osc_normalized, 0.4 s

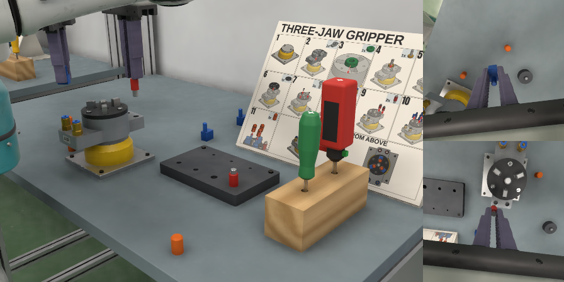R 398 76 186, 0 -1 -100, -24 97 0, 10. L 302 298 148, 2 1 -100, 59 81 2, 17. Base. Camera 53 -853 414, 46 81 -37, 86 -50 -3

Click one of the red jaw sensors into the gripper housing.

[-0.058, 0.221, -0.135, 0.000, 0.000, 0.000, 0.99, 0.000, 0.000, 0.000, 0.000, 0.000, 0.000, 1.00, 0.000, 0.000, 0.000]
